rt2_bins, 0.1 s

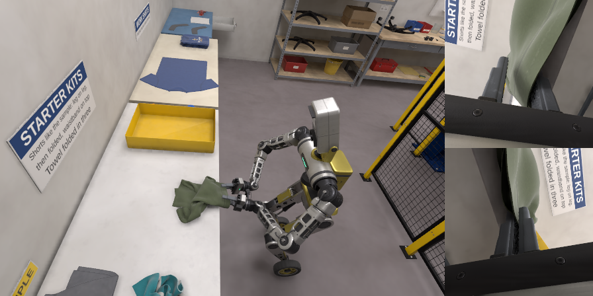R 519 -49 800, 96 19 18, -18 -3 98, 3. L 522 61 825, 98 -19 9, 9 -1 -100, 28. Base. Camera 687 883 2010, -10 -72 -68, -99 4 11

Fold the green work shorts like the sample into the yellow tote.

0 128 129 129 129 130 128 254 128 132 129 128 128 128 191 128 128 128
